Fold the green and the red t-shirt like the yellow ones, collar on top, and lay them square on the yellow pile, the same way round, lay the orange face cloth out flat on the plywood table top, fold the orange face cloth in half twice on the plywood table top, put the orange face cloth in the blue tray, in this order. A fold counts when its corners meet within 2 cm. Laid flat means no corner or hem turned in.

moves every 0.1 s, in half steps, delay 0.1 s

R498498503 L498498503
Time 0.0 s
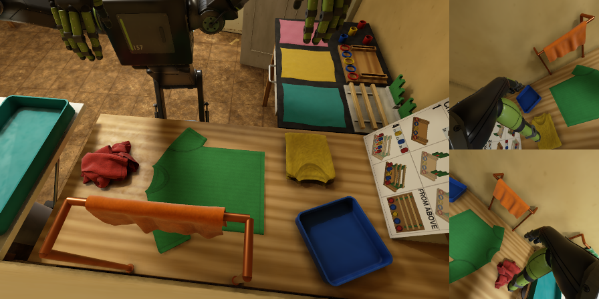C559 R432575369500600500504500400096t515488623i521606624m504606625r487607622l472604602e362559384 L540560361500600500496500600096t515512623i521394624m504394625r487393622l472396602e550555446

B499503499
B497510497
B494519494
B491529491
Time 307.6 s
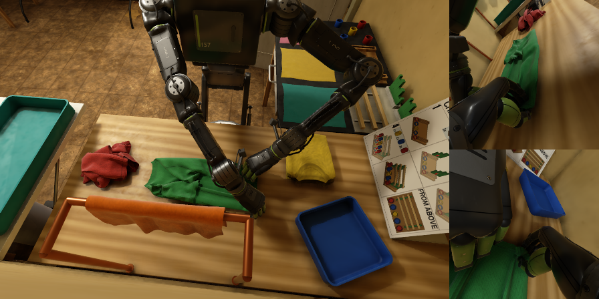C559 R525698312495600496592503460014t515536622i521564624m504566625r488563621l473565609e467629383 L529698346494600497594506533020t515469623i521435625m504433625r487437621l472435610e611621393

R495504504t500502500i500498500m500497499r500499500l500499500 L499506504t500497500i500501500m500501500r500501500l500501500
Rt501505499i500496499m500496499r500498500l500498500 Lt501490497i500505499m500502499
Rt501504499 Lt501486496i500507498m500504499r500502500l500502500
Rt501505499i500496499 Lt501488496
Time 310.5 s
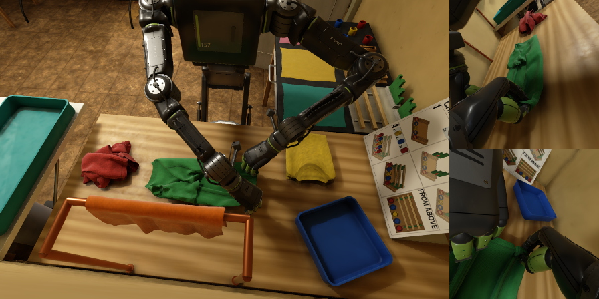C559 R522685312500600500592500460001t516542622i519559626m504558625r488552621l472554609e452625378 L527686347501600501594499534000t516455621i520440625m504442624r487445622l472444610e610615391

L498494503i500518493l500501500
hold
Lt503478489m501507497r500501500
Li498518493
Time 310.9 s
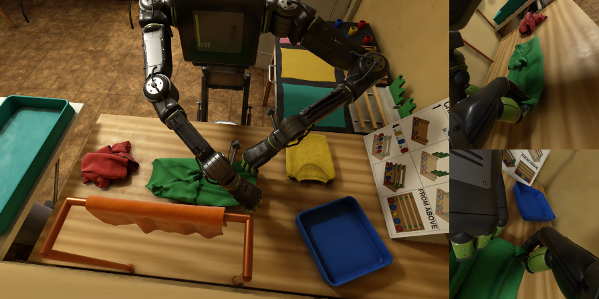C559 R521685312500600500592500460001t516542622i519559626m504558625r488552621l472554609e452625378 L527685347501600501594499534000t517455622i521440626m504442625r487446622l472445610e610615391

Rm501491496
hold
R499498502
hold
R498498503
hold
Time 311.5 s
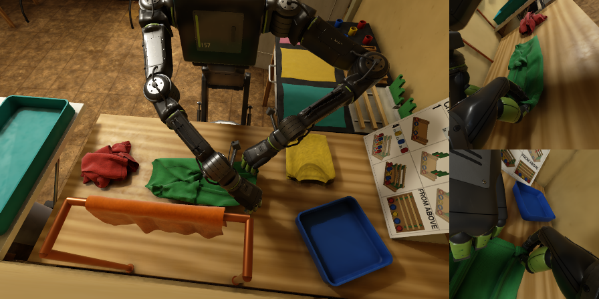C559 R522685312500600500592500460001t516542622i519559626m504558625r488552621l472554609e453625378 L527685347501600501594499534000t516455622i521440626m504442625r487446622l472445610e610615391

hold
R491486506 L489486502498500499500
R485474507 L482472502
R474460506 L470460503
R465452507 L465454504500498500500
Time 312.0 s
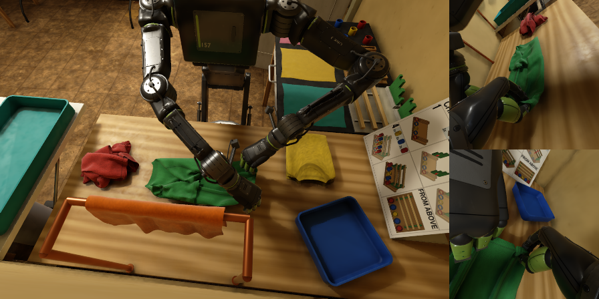C559 R520682313500600500592500460001t516542622i519559626m504558625r488552621l472554609e447624377 L524681347501600501594499534000t516455622i521440626m504442625r487446622l472445610e609613390

R460448508 L459450505
R458450507 L457450506497498500500
R455454507 L453454508497496500500e476482475
R451460509 L450460508e468482470
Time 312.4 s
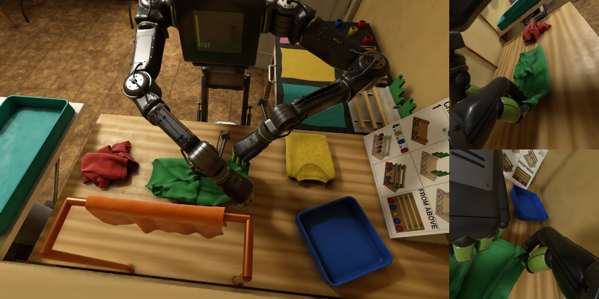C559 R511671314500600500592500460001t516542622i519559626m504558625r488552621l472554609e435620377 L516671347501600500594500535000t516455622i521440626m504442625r487446622l472445610e605610385

R447462509 L445462508500498500500e464482467
R444468509500500497500 L444468509501498498500
R443466511498500496500e444488509 L443466508501496498500
R441470510499500494500e443488514 L441468510500496497500
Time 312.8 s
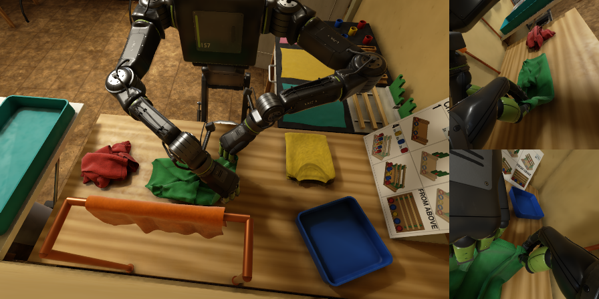C559 R500664315501600499592499460001t516542622i519559626m504558625r488552621l472554609e422617378 L504664349501600500593499537000t516455622i521440626m504442625r487446622l472445610e597606378

R440474509499500494500 L440472509501496496500
R440480509499500494500 L440478509
R439484510497500493500 L437482509502496497500
R439488513497500493500 L435486508501496496500
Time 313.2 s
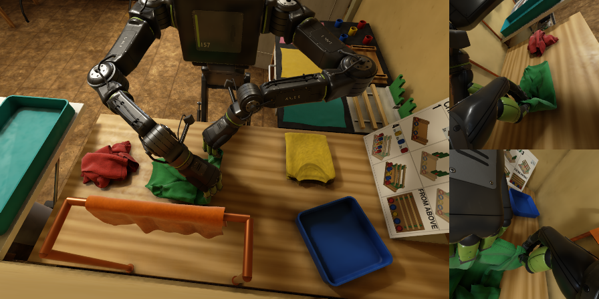C559 R487659317505600498591494460001t516542622i519559626m504558625r488552621l472554609e410617383 L491659350504600501592496540000t516455622i521440626m504442625r487446622l472445610e585604371

R437494512497500493500l500499500 L435494508501498496500
R437502512497500493500 L437502509501498496500
R440508509497500493500 L437510509502496497500e431500480
R442514505499500494500 L440516509502496497500e434498482
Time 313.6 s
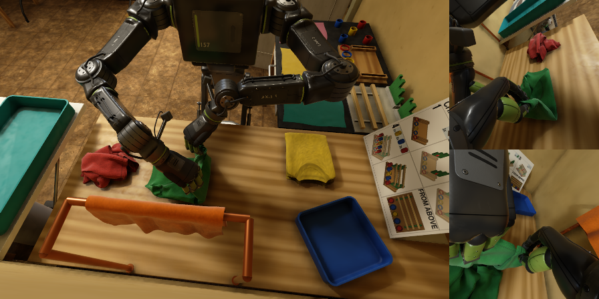C559 R473659319511599495591488460001t516543622i519559626m504558625r488552621l472554609e399620389 L477658352507600503591492542000t516455622i521440626m504442625r487446622l472445610e570603366

R444518506497500493500 L443520508501498496500
R443522508497500493500e467514528 L444520509501498496500
R444524509497500493500t503524488 L446524510502498497500
R447528509497500493500 L445528508502498497500
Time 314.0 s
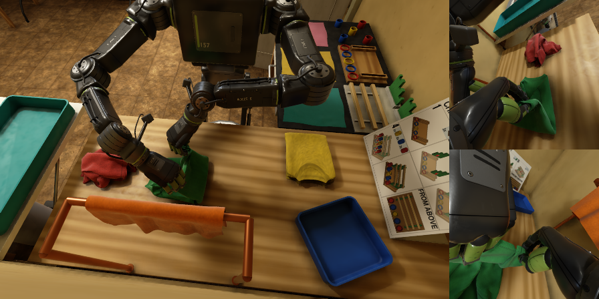C559 R461663320516599493590483460001t516543622i519559626m504558625r488552621l472553609e392624396 L464663354511599505589488543000t516455622i521440626m504442625r487446622l472445610e555605364

R448532507497500493500 L447530509501498496500
R449532506497500493500 L450534511502500494500
R455536507496500492500 L454536509502500494500
R458540507496500492500 L457538509502500497500
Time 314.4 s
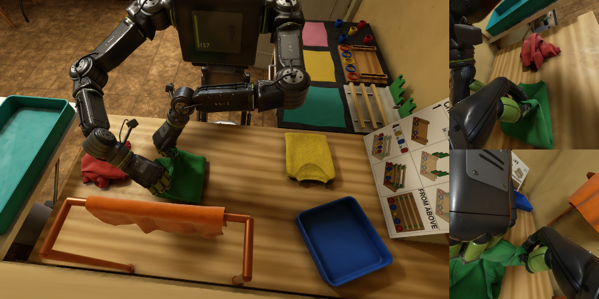C559 R449671321521597491589477461001t516543622i519560626m504558626r488552622l472553609e388629403 L452671355515599507588483544000t516455622i521440626m504442625r487446622l472445610e541609365

R461544509496500492500 L461542506502500497500e449542513
R464544509497500493500 L465546507501500496500e453558518
R473538507496500495500 L474538506501500496500e462558519
R484526506498500496500 L482526504
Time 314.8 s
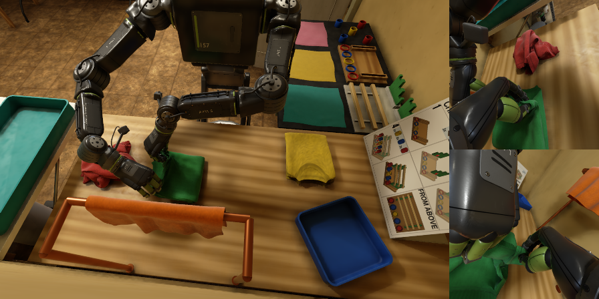C559 R441681323527596488588471462001t516543622i519560626m504558626r488552622l472553609e387635407 L444681357519598509588479543000t516455622i521440626m504442625r487446622l472445610e532620369

R494514505 L493514503
hold
hold
hold
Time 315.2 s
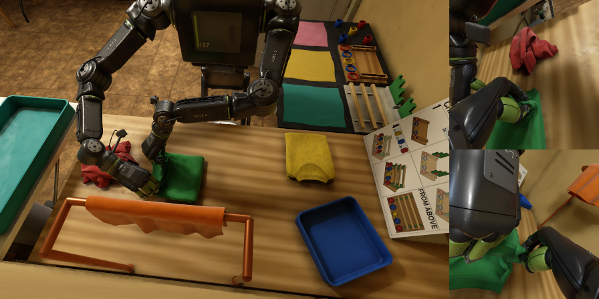C559 R439684323528595488587469462001t516543622i519560626m504558626r488552622l472553609e387636408 L442684357519598509588479543000t516455622i521440626m504442625r487446622l472445610e530621369

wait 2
R504496501
R507496500 L504496501
R504496501498500499500
hold
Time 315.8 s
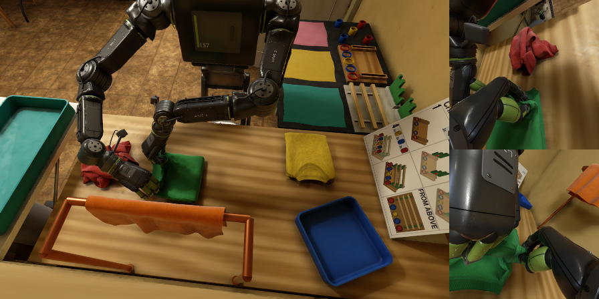C559 R440683323528595488587469462001t516543622i519560626m504558626r488552622l472553609e387636408 L442683357519598509588479543000t516455622i521440626m504442625r487446622l472445610e531621369

hold
Rt503524488
R500500503 L500500503501500498500
R499504502498500499500 L499504504502500497500
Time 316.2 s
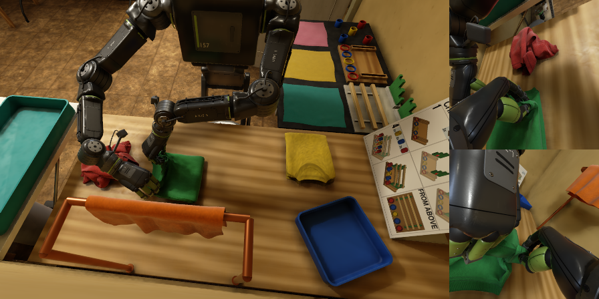C559 R439683323529595487587469462001t516543622i519560626m504558626r488552622l472553609e387636408 L442683357519598509588479543000t516455622i521440626m504442625r487446622l472445610e530621369

R494508501498500496500 L497512505503500495500
R492516501497500493500 L492520504503498495500
R489522502497500493500 L489526505503498495500e473528517
R490522500496500492500 L491528506503500495500e473534520
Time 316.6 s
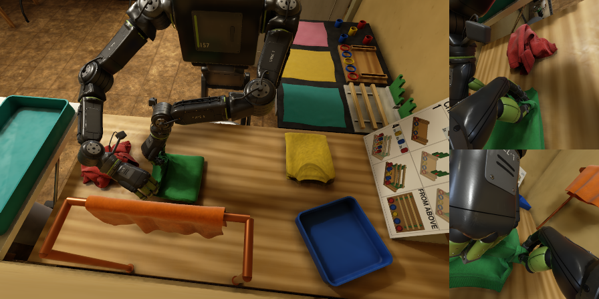C559 R438687323532594486586465463001t516543622i519560626m504558626r488552622l472553609e388639408 L441687357523597512586474543000t516456622i521440626m504442625r487446622l472445610e526624372

R494520501496500492500r500499500 L495524504503500495500
R499516502 L498518503501500496500
R500510503500500497500 L500510503
R502502501 L500502503500500500500
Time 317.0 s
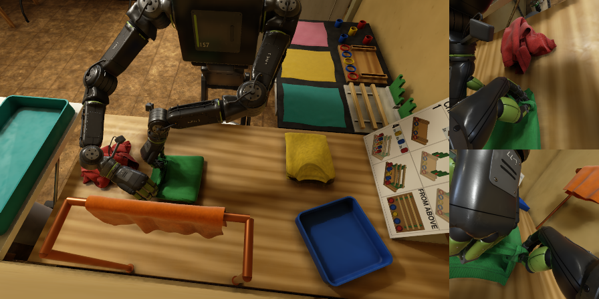C559 R436691323536592484584460463001t516543622i519560626m504558626r488552622l472553609e390642409 L439692358526596513585470543000t516455622i521440626m504442625r487446622l472445610e522627374

hold
hold
hold
R500496503498502499500t502517492i501485494m500493496r500502500l500503500 L500500503t502485493i500514495m500505498r500498500l500498500
Rt500499499i501497498m500502498r500510500l500508500 L499500504t500503500i500503499m500497500r500492500l500494500
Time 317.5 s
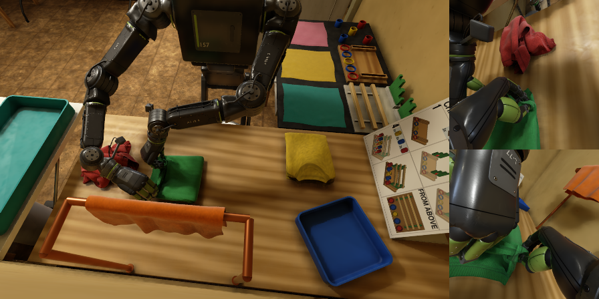C559 R436691322537592484584460463001t516543622i519560626m504558626r488552622l472553609e390642409 L439692358526596514585470543000t516456622i521440626m504442625r487446622l472445610e522628374

R500498503t499485502i501506499m500508499r500515500l500512500 Lt499516503i500494500m500491501r501490500l500491500
Rt499483502i500508500m500509500l500513500 L500498503t499519503i500492500m500490501r501492499
Rt499483502i501509501m500508501r500508500l500508500 Lt499518502i500491500r500492500l501493500
Rt500493501i500504501m500503501l500505500 Lt500507501i500496500m500497500l500494500
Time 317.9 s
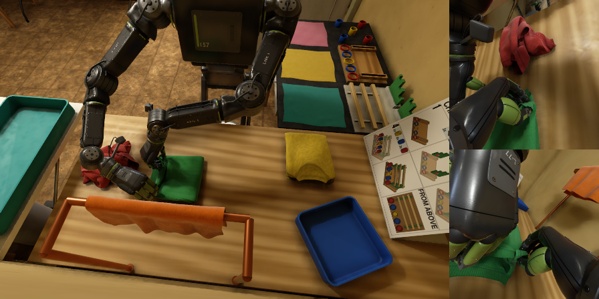C559 R436691323537591483583459463021t515530624i521565625m504566625r488566622l472567609e390642409 L439693358526596514585470543021t515470624i521434625m504434626r488437621l472436610e522628374

Ri500501500 Lt500501500
Rt500502500 Li500501500r500499500
hold
R498496503t500501500 L499496502497502500500
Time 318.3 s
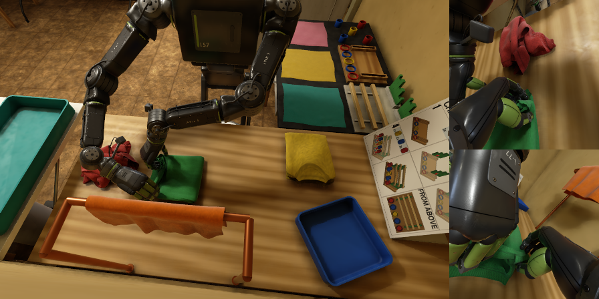C559 R436691323537591483583459463027t515526624i521568625m504568626r488568622l472570609e390642409 L439693358526596514585470543026t515474625i521433625m504432626r488432622l472431610e522628374

R490496503499498502500 L492494504
R483490503t500498500i500501500m500501500r500502500l500502500 L484490508t500501500i500498500m500499500r500498500l500498500
R476482500500498503500 L477482511499500502500
R476474500503500507500t500495500i500504500m500504500r500505500l500505500 L477472511497500505500t500505500i500495500m500496500r500495500l500495500
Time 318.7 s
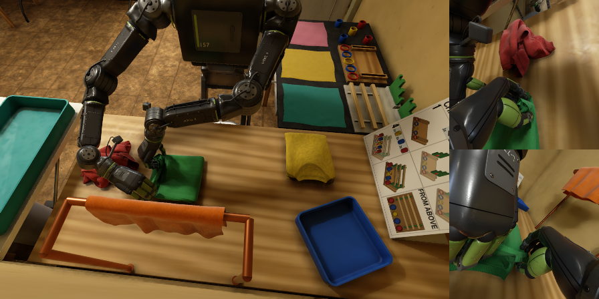C559 R432690323537592484584460464028t515525624i521568625m504568626r488569622l472571609e389641409 L435691359526596512586471542028t515474625i521432625m504431626r488431622l472429610e519627376

R485468497505500513500i500504500e487468488 L486464512496500509500
R495462497507500515500 L495460511495500511500
R499456494505500513500 L503460507495500511500
R502458497505500511500 L505462506496500509500
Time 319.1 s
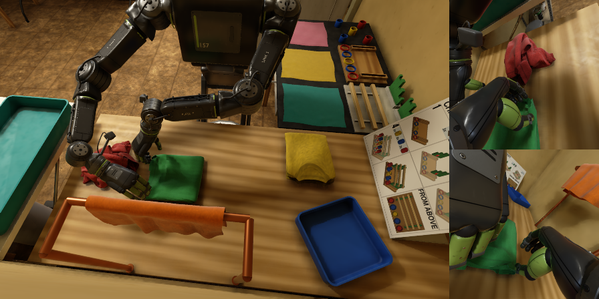C559 R429682321528595487588470463036t515521624i521572625m504572626r488573622l472575609e386634407 L433683361519598509588479543036t515479625i521428625m504428626r488427622l472426610e521625373

R503468500503500510500 L504470505497500508500
R503478500503500507500 L502480504
hold
hold
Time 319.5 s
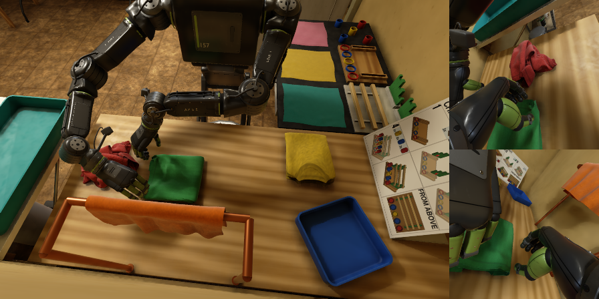C559 R429678321523597490589475462036t515521624i521572625m504572626r488573622l472575609e386631406 L433679361516599507588483543036t515479625i521428625m504428626r488427622l472426610e523623372

hold
hold
R503496502 B500498503
B500490512
B499478526
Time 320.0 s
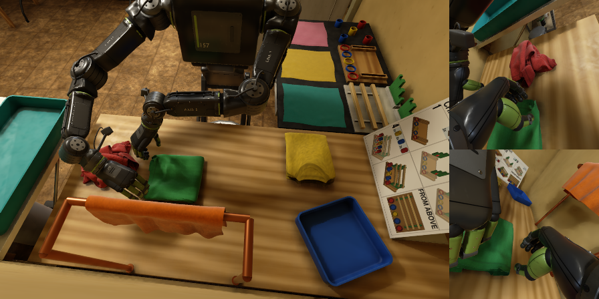C559 R430678321523597490589475462036t515521624i521572625m504572626r488573622l472575609e385631405 L433679361516599507588483544036t515479625i521428625m504428626r488427622l472426610e523623373

B499466541
L493500503498500499500 B500458551
B501452557
L499498502 B500451559
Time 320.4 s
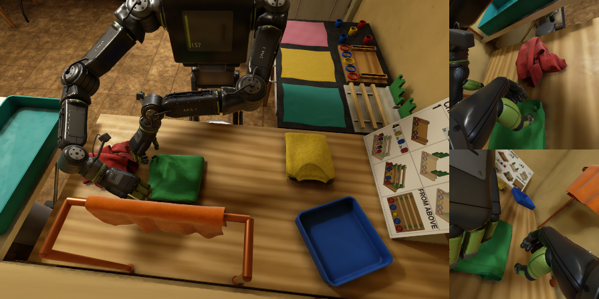C559 R433678314524597493593475474036t515521624i521572625m504572626r488573622l472575609e377631390 L431679355515599509582483555036t515479625i521428625m504428626r488427622l472426610e518623378

B500452559
B500457553
B500464544
B500474532
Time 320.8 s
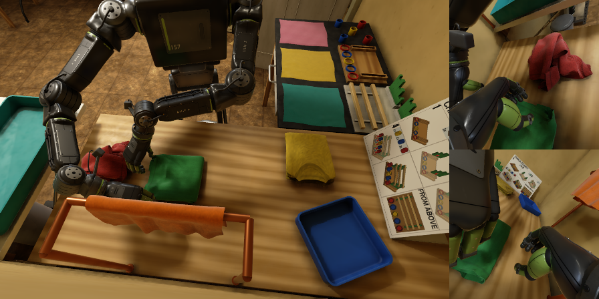C559 R438678306525597497596474490036t515521624i521572625m504572626r488573622l472575609e370631373 L429679346513598511571483568036t515479625i521428625m504428626r488427622l472426610e512623384

B500486518
hold
hold
hold
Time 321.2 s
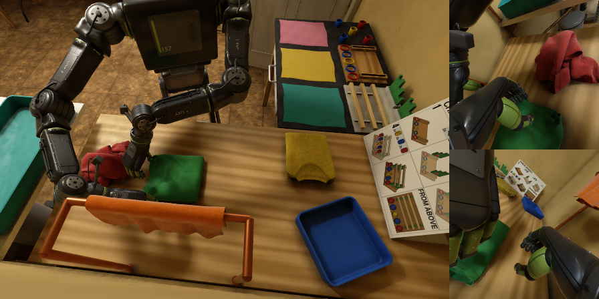C559 R440678304525597498597475495036t515521624i521572625m504572626r488573622l472575609e370631369 L429679343512599512568483571036t515479625i521428625m504428626r488427622l472426610e511623385

hold
hold
hold
hold
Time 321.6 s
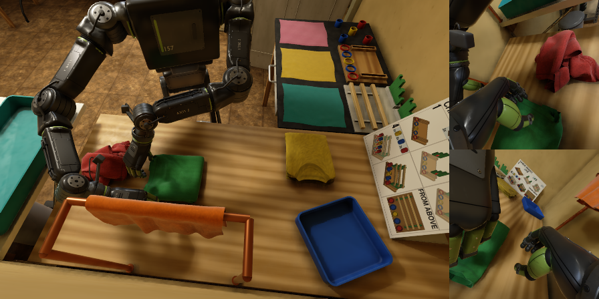C559 R440678304525597498597475495036t515521624i521572625m504572626r488573622l472575609e369631369 L429679343513598512568483571036t515479625i521428625m504428626r488427622l472426610e510623385

hold
hold
hold
R508494503499498502500m500501500 L510494507499494502500m500499500
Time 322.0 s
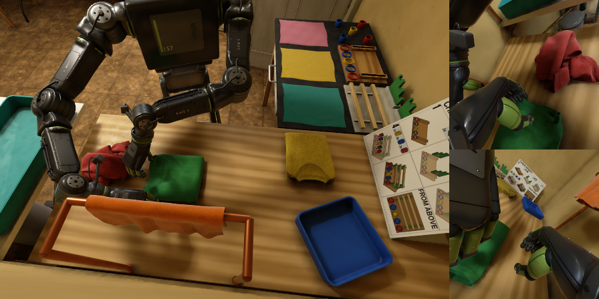C559 R440678304525597498597475495036t515521624i521572625m504572626r488573622l472575609e369631369 L429679343512599512568483571036t515479625i521428625m504428626r488427622l472426610e511623385

R514492505500496503500t500499500i500501500l501501500 L520492510499486502500t500501500i500499500r500499500l500499500
R524490507501494506500 L535490513496476502500
R530488509500492507500m500501500r500501500 L543488516496470502500m500499500l500498500
R535486510500490507500 L546488518498468503500
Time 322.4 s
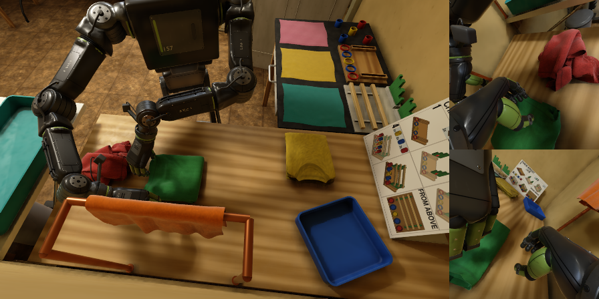C559 R443677305523597499597477498037t515521624i521573625m504573626r488573622l473576609e373630367 L434678345509599511558485580037t515479625i521427625m504427626r488426622l472425610e518624385

R533486509500490507500t500499500i500501500l500501500 L543488519498466503500t500501500i500499500r500499500
R530490509500492507500 L542488517496466502500
R530490509500492507500m500501500 L542488517496468502500m500499500
R531490512500492507500 L542490517496468502500e528498505
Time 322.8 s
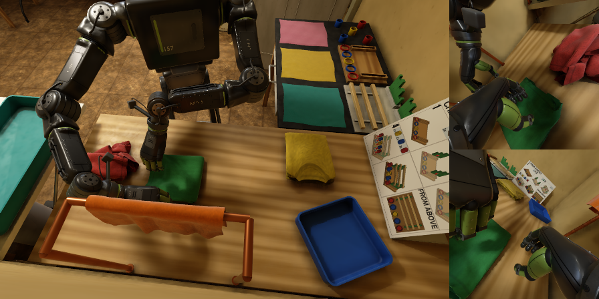C559 R450675307517598501598483505039t515520624i521574625m504573626r488574622l473576609e378628364 L444675348504599510536489593039t515480624i521426625m504426626r487425622l472424610e526625386

R528492513500492507500 L541492515497468500500
R529492511498492506500 L540492514496468499500
R527496510498492506500 L538496512496468499500
R525496513499492504500 L538498512497468500500
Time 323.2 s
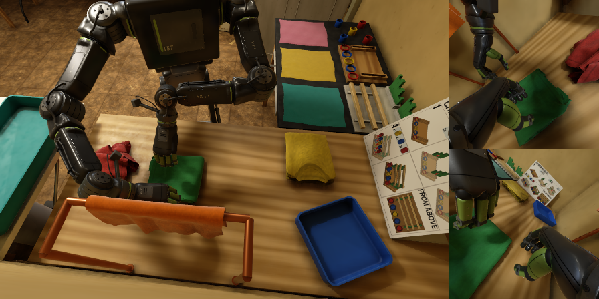C559 R456674308512599501599488511039t515520624i521574626m504574626r488574622l473576609e383627362 L452674351501600508513492599039t515480624i521426625m504426626r487425622l472424610e531625388

R525496513499492504500 L539500511497466500500
R527496514498490506500 L537500510496466499500
R528498513498490506500 L537500510497468498500
R528500513498492506500 L537500510497468498500e506502502
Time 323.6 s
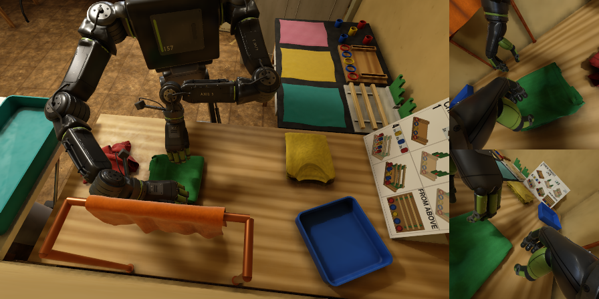C559 R462674311508600501598492518039t515520624i521574626m504574626r488574622l473576609e388626360 L460674353499600505487495599039t515480624i521426625m504426626r487425622l472424610e534628389

R527502514498492506500 L537500510497468498500
R527502514498492506500e526490491 L536502508497468498500
R527502514498492506500 L535504510496468499500
R526502516499492504500 L533504509497466498500
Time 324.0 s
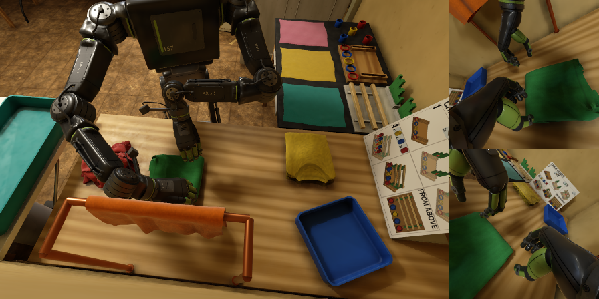C559 R467675313503600501597497524039t515520624i521574625m504574626r488574622l473576609e393625358 L468675354499600502463498593039t515480624i521426625m504426626r487425622l472424610e535629390

R523504516499494504500 L533506509498466499500e500498500
R521508515498494503500 L531508505498468499500e499484494
R521510512499492502500 L529510504498468499500e502482494
R520522514 L527522504498468499500e496490495
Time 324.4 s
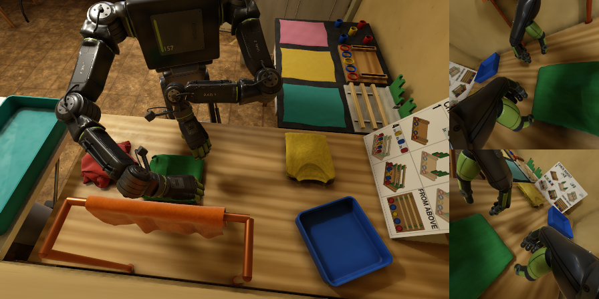C559 R472677316501600500596500529039t515520624i521574625m504574626r488574622l473576609e397625358 L475677355500600500441500581039t515480624i521426625m504426626r487425622l472424610e535628390

R517532514499496502500 L522534504501468498500e491496496
R511540513499496502500 L515540503501474498500e490502497
R507536507500496500500 L508538503500484500500e493506500
R504522505 L503522502500492500500
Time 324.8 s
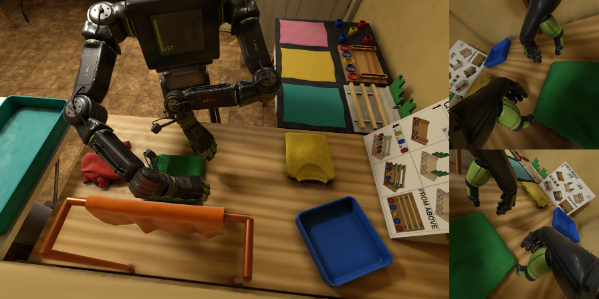C559 R475684318500600500595500533039t515520624i521574626m504574626r488574622l473576609e400629359 L479685355500600500425500567039t515480624i521426625m504426626r487425622l472424610e533628389

R502504504
L502498501
hold
R500498503
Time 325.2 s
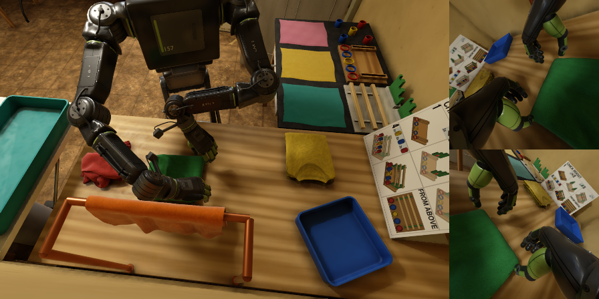C559 R475686318500600500594500533039t515520624i521574626m504574626r488574622l473576609e401629359 L479687355500600500424500565039t515480624i521426625m504426626r487425622l472424610e533628389

L500498503
R500502503 L500500503
R502508504499500502500 L502506501500500503500
R503516502498500503500 L501514498502500504500
R503522502498500506500 L501520498502500504500
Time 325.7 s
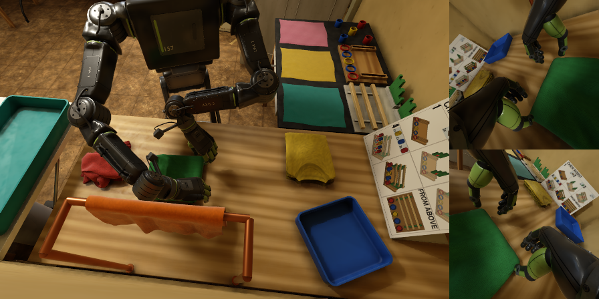C559 R475688318499600500594501533039t515520624i521574626m504574626r488574622l473576609e402630359 L479688355499600501424499565039t515480624i521426625m504426626r487425622l472424610e533629390

R502526501498502506500 L501526498504502505500
R502528501498502506500 L503528500504502505500
R500524503497500505500 L502524501502500504500
R500518503498500503500 L502516501502500504500
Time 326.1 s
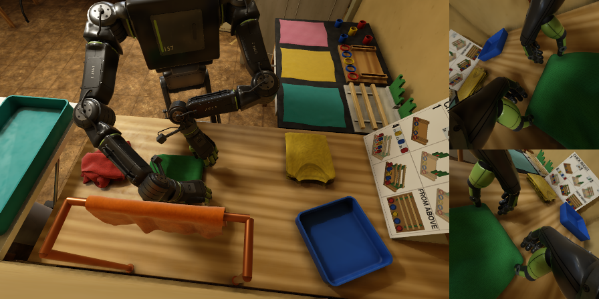C559 R475694318495600499594506532039t515520624i521574626m504574626r488574622l473576609e404632360 L479694354496600503425495565039t515480624i521426625m504426626r487425622l472424610e534632391

R500510503 L502510501
hold
hold
hold
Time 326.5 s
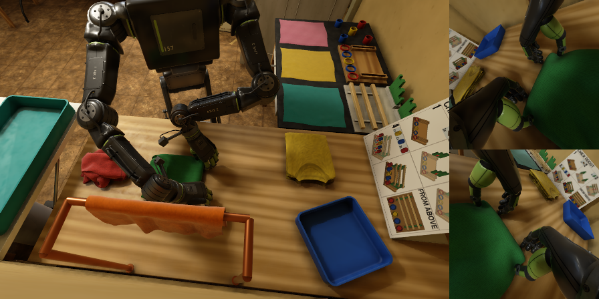C559 R475696318494600498594507532039t515520624i521574626m504574626r488574622l473576609e405633360 L479696354495600504425493565039t515480624i521426625m504426626r487425622l472424610e534633391

R500500503
R499502502 L502502501
R499504502 L500504503t500501500
R500504503 L500504503
R500504503 L500502503
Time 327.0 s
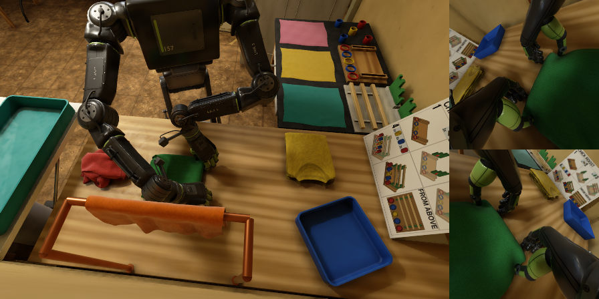C559 R475697318494600498594507532039t515520624i521574626m504574626r488574622l473576609e405633360 L479697354495600504425493565040t515481624i521426625m504426626r487425622l472424610e534634392

R500504503 L500502503
R500504503 L500502503
R500504503 L502502501
Rt500503500i500498500m500499500r500494500l500494500 L502502501t500497500i500501500m500501500r500506500l500506500
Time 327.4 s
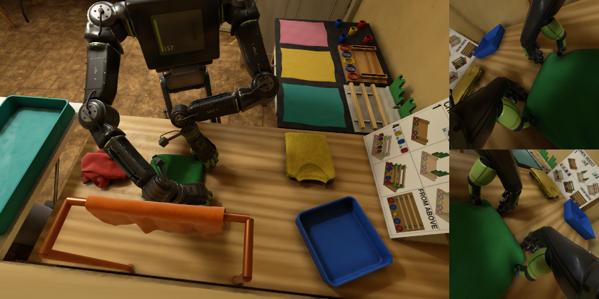C559 R475698318494600498594506532039t515520624i521574625m504574626r488574622l473576609e406633360 L479697354495600504425493565040t515481624i521426625m504426626r487425622l472424610e534634392

R499506502t501508499i500496499m500497499 L502504501t501491498i500504499m500503499
Rt501514498i500494499m500496499 Lt500497500i500502500m500502500
Rt501514497i500493499m500496499r500497500l500497500 Lt500491498i500504499m500503499r500503500
Rt501517496i500491499m500495499r500498500l500498500 L502502501t500501500i500499500m499500500l500501500
